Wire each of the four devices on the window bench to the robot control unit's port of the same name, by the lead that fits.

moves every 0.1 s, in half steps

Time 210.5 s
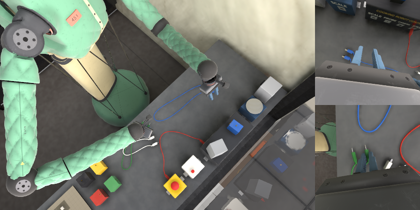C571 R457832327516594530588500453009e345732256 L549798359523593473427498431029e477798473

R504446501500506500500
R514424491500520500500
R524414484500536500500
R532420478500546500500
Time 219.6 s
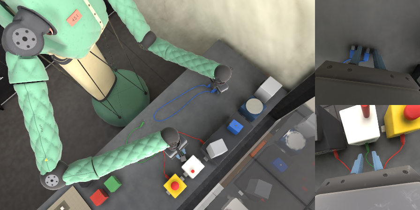C571 R504810285524594474427500431026e371743262 L559833383502600499549499413034e458803455

hold
R499496501 L499496501
hold
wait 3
R503494511501498499500
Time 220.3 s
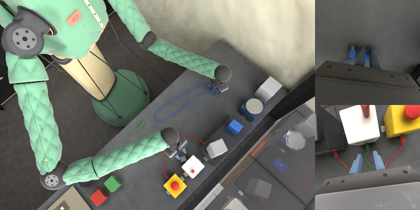C571 R504810285524594474427500431032e371743262 L559833382502600499549499413013e458803455

R507488524503496497500
R513482538504494496500 L497482503
R516480546506492494500 L499458501499502499500
R520478554507490493500 L494438492489508494500
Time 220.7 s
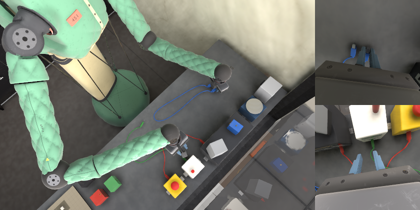C571 R507808292527594478430504428032e372744263 L559829382502600499548498412013e458803455

R523476559508488491500 L490432476477520489500
R525474566510486490500 L484438465466530486500
R525476566511486491500e526508508 L484450462462532485500
R525476569511486491500e530508510 L481460459459532488500
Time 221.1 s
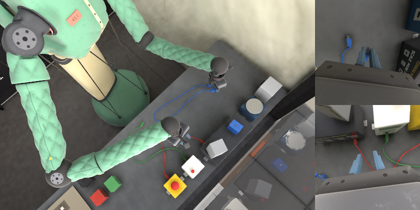C571 R512803304535593488438513423032e375746264 L556817376509597477531476408013e454805457

R526476570511486491500e531512514 L480464458457532489500
R526478570510488493500e530516515 L477466458456532493500
R528478572510486493500e533514515 L474466458455534495500
R526478573510486493500 L474468458455534498500
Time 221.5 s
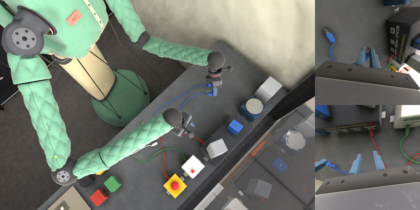C571 R518799319541591498446522419032e381748266 L551811366505585447507447416013e448807458

R525478569513486493500 L474468458456532499500
R525480569513486493500 L470470456456532502500
R526484568511488494500 L468472455456532505500
R525484569511488494500 L468474458459532508500
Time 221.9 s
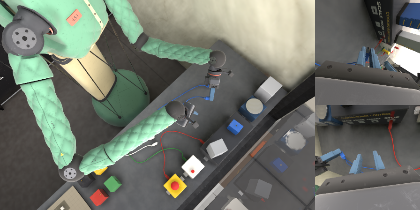C571 R523796333544589510455532416032e386752270 L546805357489564424490423437013e446807455

R525486569511486494500 L470476462462530510500
R523490568511486494500e536514521 L474478469468526510500
R526496568511488494500e537514522 L479484476473520507500
R526506556508492497500 L486488486484514504500
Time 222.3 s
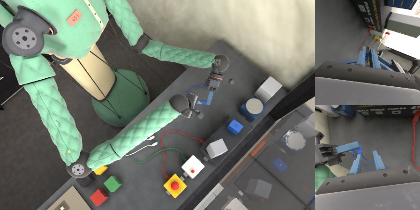C571 R529794346546586521465540415032e393755274 L541801349470544415486410459013e447806451

R523520539506494497500 L493494496493506501500
R519530524
R517532517
R514524511
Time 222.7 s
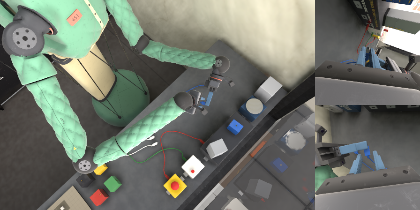C571 R534800352547585525467542416032e397759278 L540801348468541415485409462013e447806450

R506512506
hold
hold
hold
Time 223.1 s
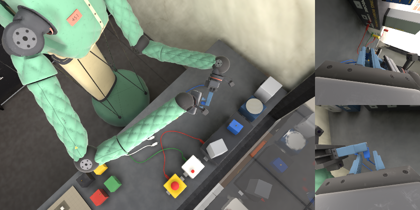C571 R534802352547585525467542416032e397760279 L540801348468541415485409462013e447806450

R500496503500500500467
hold
hold
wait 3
L497496503500500500523
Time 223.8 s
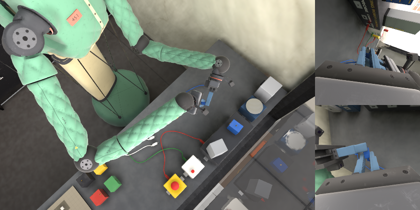C571 R535802352547585525467543416015e398759279 L540801348468541415485409462013e447806450

hold
hold
L500498503
L500498503
